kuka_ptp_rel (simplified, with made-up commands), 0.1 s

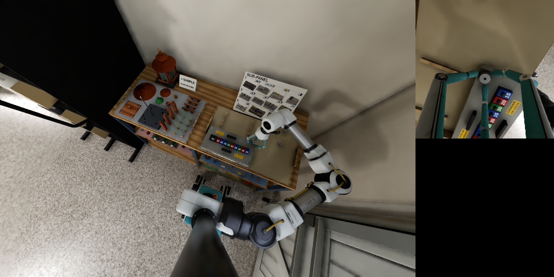R joints 91 48 -84 101 -92 94 63, 510 -166 91, 0 0 -100, -99 16 0, 37, tips 0 -25 199, 22 12 199, -22 13 199. Torso joints 309. Base. Camera 90 12 989, 35 14 -93, 36 -93 -1

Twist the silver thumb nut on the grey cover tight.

PTP_REL {A1 -0.09, A2 0.00, A3 0.13, A4 -0.11, A5 -0.03, A6 0.09, A7 -12.08}
GRIP(37.1)
